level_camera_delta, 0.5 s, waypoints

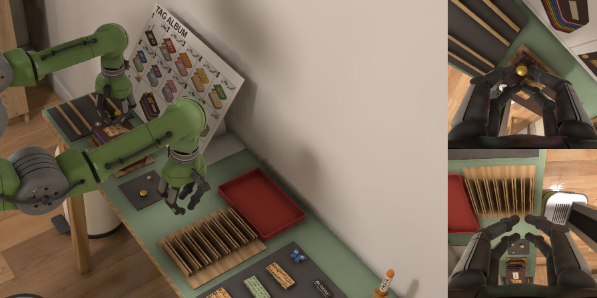R -11 1078 934, 0 100 0, -81 0 -59, 7, tips 19 -12 146, 18 12 147, -18 12 147, -18 -12 147. L -207 1161 1301, 0 100 0, 96 0 -28, 18, tips 19 15 147, 18 -18 147, -18 -8 147, -18 6 147. Base. Camera 1239, 5 70 72, 100 -8 0

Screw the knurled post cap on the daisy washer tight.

R500500500500500500499i500499500m500500500r500500500 L496500502501526500482t500485494i500521492m500520489r500478488 B499500500
